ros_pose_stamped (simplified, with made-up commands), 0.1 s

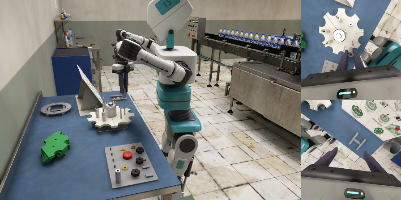R 360 -380 259, 0 0 -100, 66 -75 0, 108. L 347 38 228, 0 2 -100, -74 -68 -1, 21. Base. Camera 324 1375 699, -9 -92 -37, -100 10 1
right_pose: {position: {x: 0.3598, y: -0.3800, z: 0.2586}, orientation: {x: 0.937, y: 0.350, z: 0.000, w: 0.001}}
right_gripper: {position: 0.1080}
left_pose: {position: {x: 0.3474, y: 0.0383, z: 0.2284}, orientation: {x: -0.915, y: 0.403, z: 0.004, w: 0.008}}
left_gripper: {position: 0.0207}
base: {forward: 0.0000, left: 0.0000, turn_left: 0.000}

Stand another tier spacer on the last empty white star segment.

right_pose: {position: {x: 0.3597, y: -0.3796, z: 0.2586}, orientation: {x: 0.937, y: 0.350, z: 0.000, w: 0.001}}
left_pose: {position: {x: 0.3474, y: 0.0214, z: 0.2184}, orientation: {x: -0.914, y: 0.406, z: 0.001, w: 0.003}}
left_gripper: {position: 0.0000}
base: {forward: -0.0001, left: 0.0000, turn_left: 0.000}
